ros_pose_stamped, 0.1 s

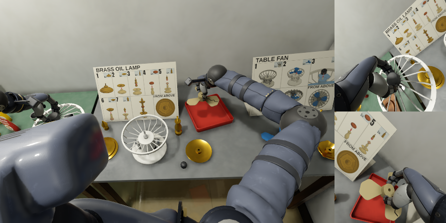R 676 -218 177, 0 0 -100, 97 23 0, 32, tips 15 23 124, 24 69 125, 6 71 125, -10 43 56, -22 42 50. L 450 370 288, 0 0 -100, -100 0 0, 32, tips 16 -21 124, 24 -68 125, 7 -67 125, -10 -43 56, -22 -42 51. Camera 28 -159 820, 64 12 -76, 8 -99 -8
right_pose: {position: {x: 0.6761, y: -0.2178, z: 0.1770}, orientation: {x: -0.619, y: -0.786, z: 0.000, w: 0.001}}
right_gripper: {position: 0.0321}
right_thumb: {thumb_x: 0.0145, thumb_y: 0.0230, thumb_z: 0.1238}
right_index: {index_x: 0.0240, index_y: 0.0695, index_z: 0.1250}
right_middle: {middle_x: 0.0057, middle_y: 0.0707, middle_z: 0.1252}
right_ring: {ring_x: -0.0097, ring_y: 0.0426, ring_z: 0.0558}
right_little: {little_x: -0.0220, little_y: 0.0418, little_z: 0.0504}
left_pose: {position: {x: 0.4503, y: 0.3698, z: 0.2876}, orientation: {x: 0.708, y: -0.706, z: 0.002, w: 0.002}}
left_gripper: {position: 0.0321}
left_thumb: {thumb_x: 0.0160, thumb_y: -0.0206, thumb_z: 0.1245}
left_index: {index_x: 0.0236, index_y: -0.0681, index_z: 0.1254}
left_middle: {middle_x: 0.0068, middle_y: -0.0674, middle_z: 0.1252}
left_ring: {ring_x: -0.0099, ring_y: -0.0426, ring_z: 0.0558}
left_little: {little_x: -0.0219, little_y: -0.0420, little_z: 0.0508}

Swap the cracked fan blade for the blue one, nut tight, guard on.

right_pose: {position: {x: 0.6924, y: -0.2388, z: 0.1363}, orientation: {x: -0.649, y: -0.761, z: 0.001, w: -0.001}}
right_gripper: {position: 0.0176}
right_thumb: {thumb_x: 0.0153, thumb_y: 0.0370, thumb_z: 0.1206}
right_index: {index_x: 0.0231, index_y: 0.0632, index_z: 0.1234}
right_middle: {middle_x: 0.0055, middle_y: 0.0633, middle_z: 0.1230}
right_ring: {ring_x: -0.0098, ring_y: 0.0428, ring_z: 0.0556}
right_little: {little_x: -0.0216, little_y: 0.0419, little_z: 0.0504}
left_pose: {position: {x: 0.4502, y: 0.3700, z: 0.2877}, orientation: {x: 0.708, y: -0.706, z: 0.002, w: 0.002}}
left_gripper: {position: 0.0173}
left_thumb: {thumb_x: 0.0198, thumb_y: -0.0565, thumb_z: 0.1125}
left_index: {index_x: 0.0208, index_y: -0.0483, index_z: 0.1188}
left_middle: {middle_x: 0.0061, middle_y: -0.0518, middle_z: 0.1190}
left_ring: {ring_x: -0.0101, ring_y: -0.0421, ring_z: 0.0563}
left_little: {little_x: -0.0215, little_y: -0.0420, little_z: 0.0508}
